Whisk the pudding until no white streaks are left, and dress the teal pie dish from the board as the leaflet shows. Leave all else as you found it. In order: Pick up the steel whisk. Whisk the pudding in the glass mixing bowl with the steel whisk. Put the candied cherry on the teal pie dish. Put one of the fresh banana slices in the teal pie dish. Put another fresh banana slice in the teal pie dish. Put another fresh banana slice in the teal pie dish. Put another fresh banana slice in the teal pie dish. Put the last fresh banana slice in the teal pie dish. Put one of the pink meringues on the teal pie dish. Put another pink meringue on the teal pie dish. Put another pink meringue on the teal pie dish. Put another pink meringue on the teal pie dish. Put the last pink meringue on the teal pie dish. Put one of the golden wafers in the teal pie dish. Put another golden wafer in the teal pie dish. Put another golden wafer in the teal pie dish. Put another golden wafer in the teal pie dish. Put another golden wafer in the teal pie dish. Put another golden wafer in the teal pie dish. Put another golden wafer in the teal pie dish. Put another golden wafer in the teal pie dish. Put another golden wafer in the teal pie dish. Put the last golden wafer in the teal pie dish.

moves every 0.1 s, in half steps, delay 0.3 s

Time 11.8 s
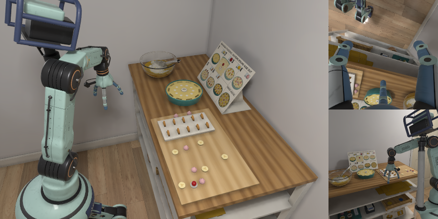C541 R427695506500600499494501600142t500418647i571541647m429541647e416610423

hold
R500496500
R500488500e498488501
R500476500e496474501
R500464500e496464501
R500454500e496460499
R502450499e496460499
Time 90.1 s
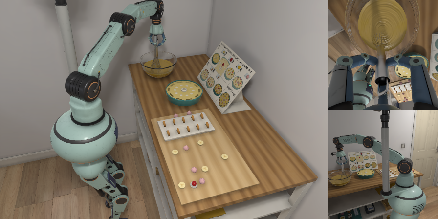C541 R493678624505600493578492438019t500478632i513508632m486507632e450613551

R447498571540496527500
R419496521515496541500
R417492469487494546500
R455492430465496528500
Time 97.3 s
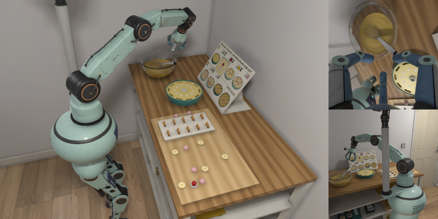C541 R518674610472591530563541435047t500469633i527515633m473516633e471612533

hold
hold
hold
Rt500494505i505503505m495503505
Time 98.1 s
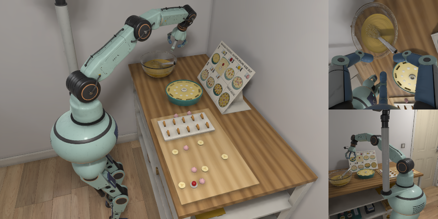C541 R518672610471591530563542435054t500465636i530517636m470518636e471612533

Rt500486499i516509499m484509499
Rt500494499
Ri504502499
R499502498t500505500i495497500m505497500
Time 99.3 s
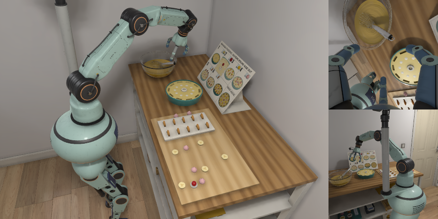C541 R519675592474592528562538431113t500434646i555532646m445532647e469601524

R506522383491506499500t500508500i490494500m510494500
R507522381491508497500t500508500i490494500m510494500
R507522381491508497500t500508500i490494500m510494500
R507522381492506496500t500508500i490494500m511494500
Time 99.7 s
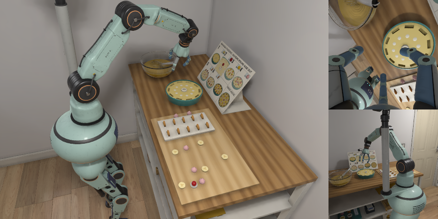C541 R521680565477594525559534427088t500443647i543525647m457525647e466590511

R507522381493506498500t500511500i490494500m511494500
R506522383491506499500t500512500i491495500m510494500
R506524383491506497500t500512500i495497500m505497500
R507522381492506496500t500512500i496498500m503498500
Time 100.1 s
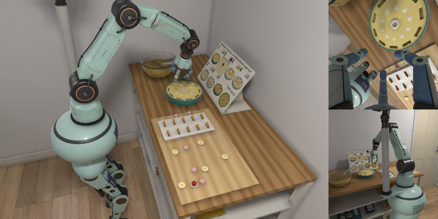C541 R523685539481596522556529422063t500453647i531518647m469518647e463584500

R506522379492506496500t500502499i497498499m503498499
R507522381492506496500t500507497i488493495m512493495
R508522383492508496500t500503499i497498499m503498499
R505524381491508497500t500510498i491495496m509495496
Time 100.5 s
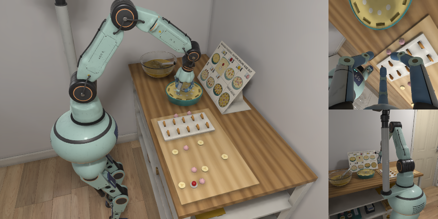C541 R524690512484597518552524418042t500468647i524514647m476514647e463582490

R505524381491506497500t500514496i486492493m514492493
R507522381492506496500t500497501i504503502m496503502
R508522383492508496500t500495503i511506505m489506505
R507524381492508496500
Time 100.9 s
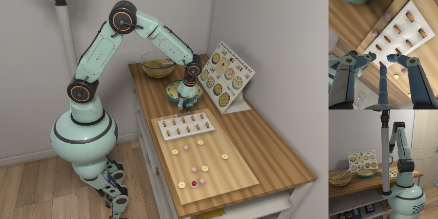C541 R526696486487598514548518414024t500475644i515509643m485509643e464581481

R507524381492506496500
R506524379492506494500
R507522381492506494500m499501500
R507522381492508496500
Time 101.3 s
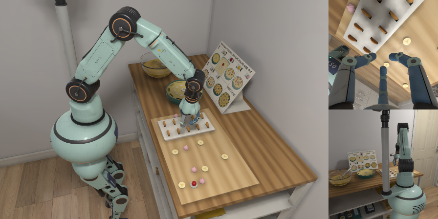C541 R528701460491599510544513411035t500473646i522512646m478512646e467584471

R507524381492508496500
R507526381492506496500
R508526383492506496500
R508530384494508494500
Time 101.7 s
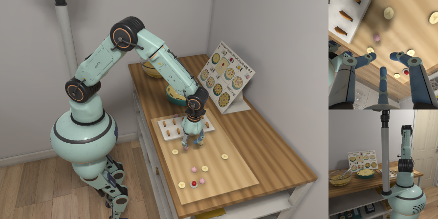C541 R530706433495600507539508408037t500473647i523513647m477513647e470589459

R506536391494508494500
R505540402494506495500
R505534427495504497500
R505526455495502497500
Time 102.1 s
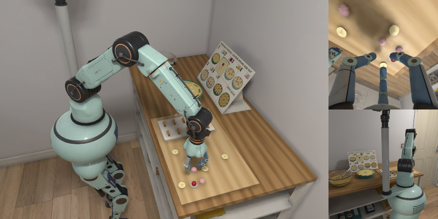C541 R531712407498600503534503406037t500473647i523513647m477513647e473597446

R504514480
hold
hold
hold
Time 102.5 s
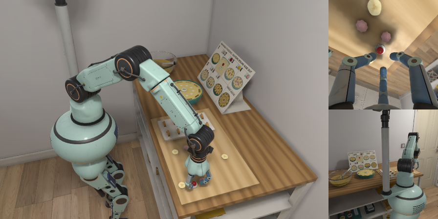C541 R532719393500600500532500405037t500473647i523513647m477513647e475606437

hold
R500508508
R500520515
R500530519
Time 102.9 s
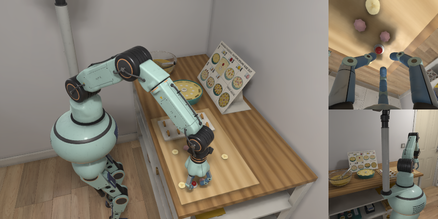C541 R533719393501600500532500405037t500473647i523513647m477513647e476606436

R500534519
R499526511
R499518504
hold
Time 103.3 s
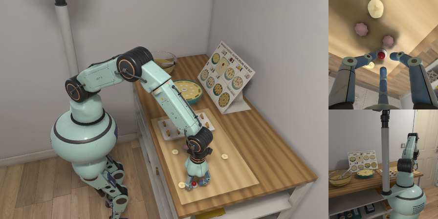C541 R532724396500600500532500405037t500473647i523513647m477513647e477607437

hold
R502500499
hold
Rt500506500i495497500m505497500
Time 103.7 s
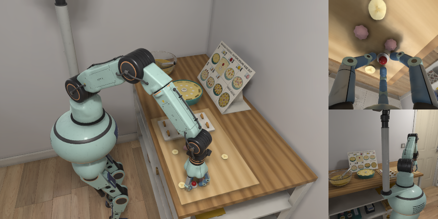C541 R532727397500600500532500405037t500473647i523513647m477513647e478609437

Rt500512500i489494500m511494500
R498502501501500502500t500512500i489494500m511494500
Rt500509500
Rt500502498i497498497m502498497
Rt500503496i494497495m504497495
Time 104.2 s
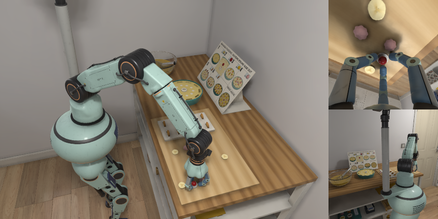C541 R533727397500600500532500405027t500479647i519511647m481511647e478609437

Rm504497496
Ri496497498m504498498
hold
hold
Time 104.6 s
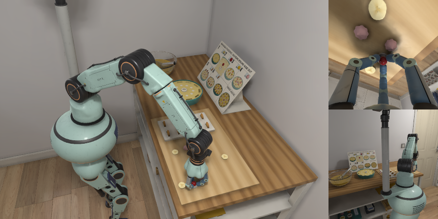C541 R532727397500600500532500405018t500483646i514508646m485508646e478609437

Rt500503499
R500494500
R500486500
R499472504
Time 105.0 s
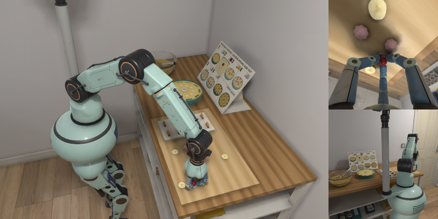C541 R532727397500600500532500405018t500483645i514508646m486508645e478609437

R500456515
R502446539
R502444568
R502452594
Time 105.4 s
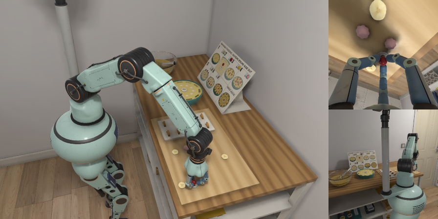C541 R532724398500600500532500405018t500482645i514508646m486508645e477607438

R503466610502502499500
R503480618
R504490620
R504496622
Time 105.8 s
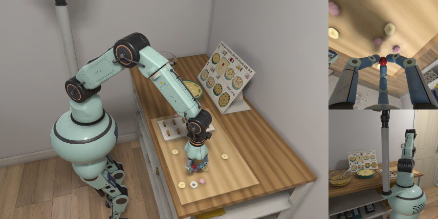C541 R532713411500600500532500405018t500482645i514508646m486508645e474597447

R503498625
R502498623m503497499
R502500623
R503500625
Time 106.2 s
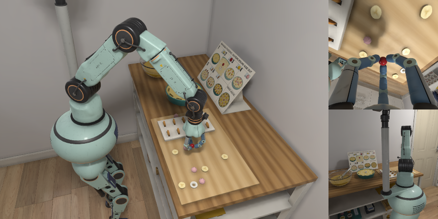C541 R533710438500600500531500405018t500482645i514508646m486508645e471589461

R505500624
R504500622
R502500623502502499500
R502500621
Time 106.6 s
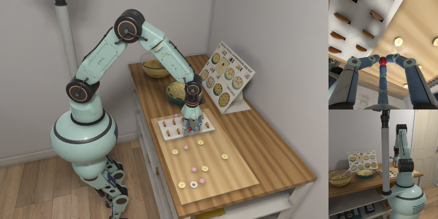C541 R533709465500600500531499405018t500482645i514508646m485508646e470587474

R504500622
R504500622i496496497
R503500625
R502500623
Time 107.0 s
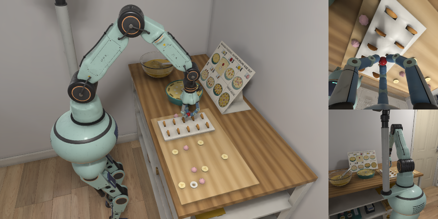C541 R533709492500600499530499405018t500482645i514508646m485508646e470587487

R504500622
R504502622503502501500
R502504623
R501508619
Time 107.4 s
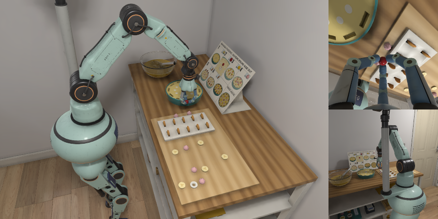C541 R534709520500600499530499405018t500482646i514507645m485508646e471590499

R502514615i497497498
R502516596
R502514566
R500508535
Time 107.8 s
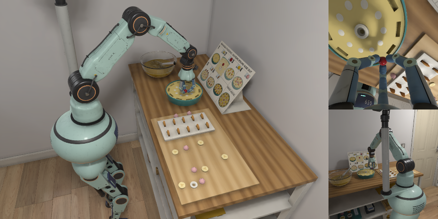C541 R534710546500600500530500404018t500482646i514507645m485508646e472596512

hold
hold
R502500499
hold
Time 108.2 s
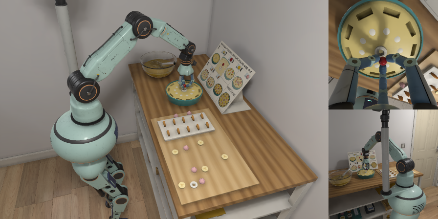C541 R534713562500600500530500404018t500482646i514507645m485508646e474603521

hold
R500502500
R498506501
R499510503
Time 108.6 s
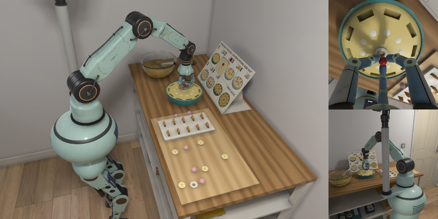C541 R534713562500600500530500404018t500482646i515507645m485508646e474603521

R499512504500502500500
R499512504
R499510503
R501510502
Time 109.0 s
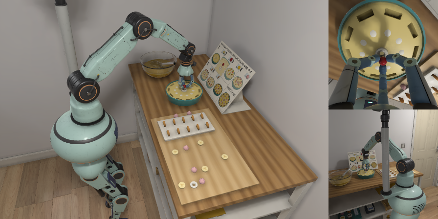C541 R534715563500600500529500404018t500482646i515507645m485508646e474604521

R501512502
R498512501
R498510501
R500510500
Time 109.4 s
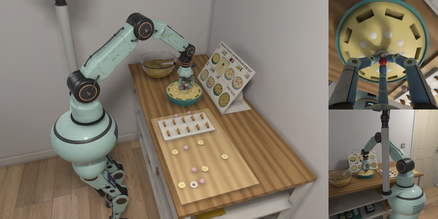C541 R534717563500600500529500404018t500482646i515507645m485508646e475605522

R502512499
R500500500
Ri495498499m505499498
hold
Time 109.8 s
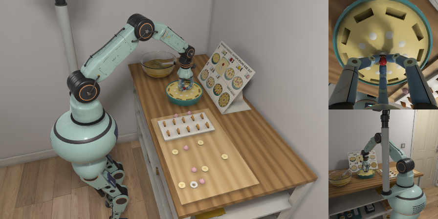C541 R534719563500600500529500404018t500482646i514507645m485507646e475607522

hold
hold
hold
Rt500503499m503497498
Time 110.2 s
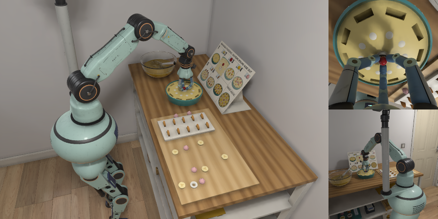C541 R534719563500600500529500404018t500482646i515508646m486508646e475607522

Rt500501499i498499499m501499499
Rt500499500i501500500m499501500
Rt500497500i503502500m498502500
Rt500495500i504502500m496503500
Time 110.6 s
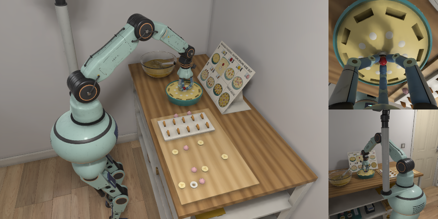C541 R534719563500600500529500404018t500482646i515508646m486508645e475607522

Rt500491500i509506500m491505500
Rt500493501m492505501
Rt500495501i506504501
Rm497502501
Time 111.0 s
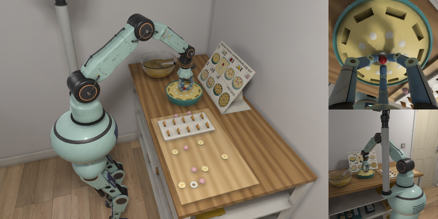C541 R534719563500600500529500404026t500478646i518509646m483510645e475607522

R500492500
R500482500
R500464500
R500446500
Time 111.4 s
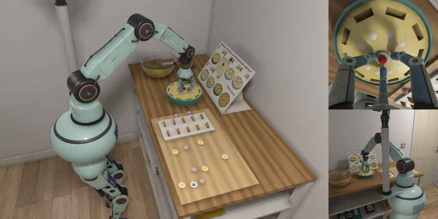C541 R534719563500600500529500404041t500472647i525514647m476514646e475607522

R499446498
R500456500
R500474500
hold
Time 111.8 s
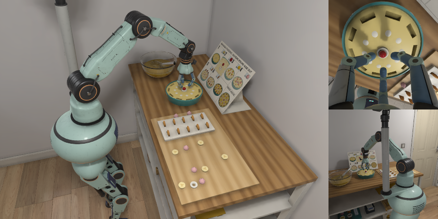C541 R534710563500600501529500404041t500471647i525514647m475514647e473603521

hold
hold
hold
Rt500498500i501501500m498501500
Rt500488503i511506503m489506503
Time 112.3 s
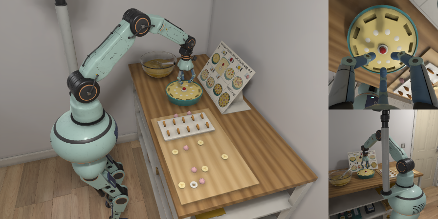C541 R534706563500600500529500404041t500471647i525514647m475514647e471600520

Rt500469505i527516505m474515505
Rt500459502i535520502m466520502
Rt500461497i535520497m466520497
Rt500477495i522513495m477513495
Rt500489496
hold
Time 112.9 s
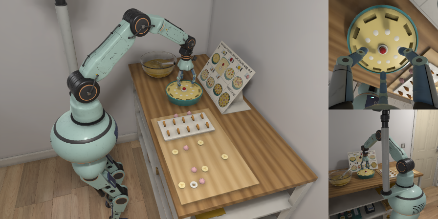C541 R534706563500600500529500404097t500442652i549528652m452528652e471600520

hold
Rt500499500
hold
R500500494t500510501i492496500m508496500
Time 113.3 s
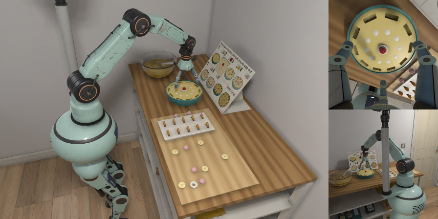C541 R534706563500600500529500404142t500419646i570540647m430540647e471600520

R502502479500498500500t500513501i490494500m510494500
R505504455500492500500t500511499i491495499m509495499
R509506422500488500500t500508499i492495499m509495499
R512506396499486498500t500505500i491495500m509495500
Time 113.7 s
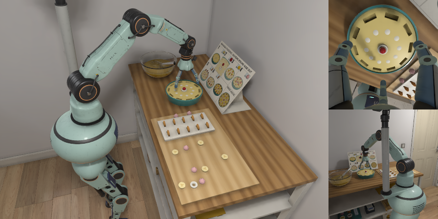C541 R534706563500600500529500404142t500420647i568540647m431540647e471600519

R512506383500484500500t500505500i490494500m510494500
R511506381498482501500t500506500i490494500m510494500
R511506381498482501500t500507500i490494500m510494500
R511506381498482501500t500508500i490494500m510494500
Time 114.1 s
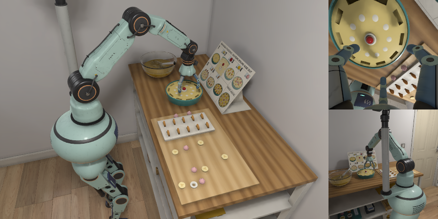C541 R536707547500600501536500407114t500434647i556532647m444532647e472596512

R511506381498482501500t500508500i490494498m510494497
R511508381497482499500t500508500i490494494m510494494
R511508381497482499500t500509500i490494490m510494490
R511508379498482501500t500509500i489494488m511494489
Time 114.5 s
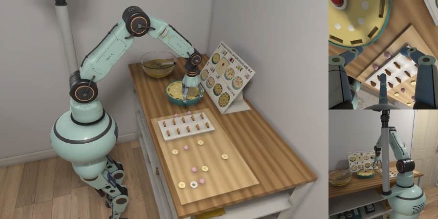C541 R539708521500600501549500413090t500442647i544525647m456525647e473592499

R511508381498482501500t500512494i492496492m504498494
R511514381500482500500t500512490i497498496m503498496
R512524383500484500500t500512487i498499499m502499498
R513534391497484499500t500510493i498499499m500500499
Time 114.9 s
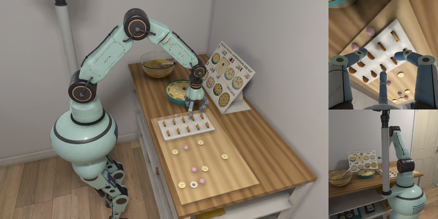C541 R541710494500600500561500421061t500453647i530517637m470517637e475591487

R510548403497486499500t500505500i492496496m506497496
R507554422498488501500t500497503i499500500m501499500
R506544450498492501500t500499498
R502530472t500502496
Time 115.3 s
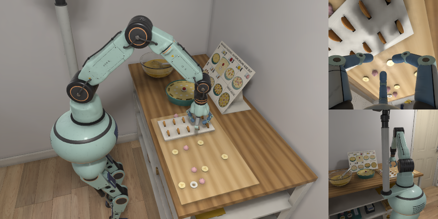C541 R544715469500600501571500429045t500469634i526515633m473515633e479595475

R501514489t500502497i498498498m504498498
Rt500499500i501500500m500501500
Rt500501499m499501500
Rm498501501
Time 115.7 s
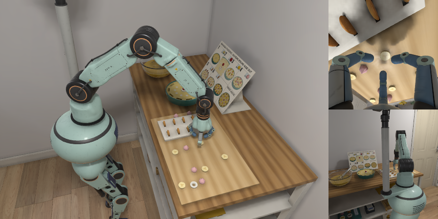C541 R546724457499600500575501434043t500469634i524514633m475514633e484602469

Rt500502499
hold
R501500502
hold
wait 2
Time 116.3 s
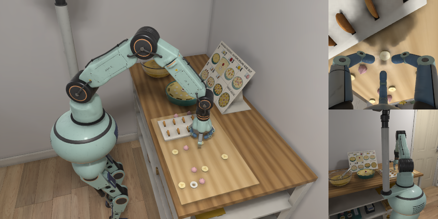C541 R546725457500600500575500434042t500471632i525514632m475514632e484602469

R500504500
R503508501
R503510503500498500500
R503510501
R503512501
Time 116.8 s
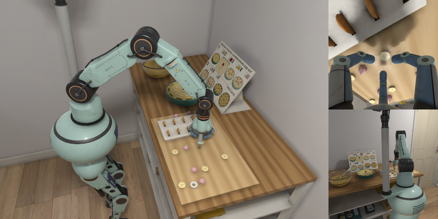C541 R546725457500600500575500433042t500471632i525514633m475514632e484602469

R503512501
R503510501
R504510501
R503510501
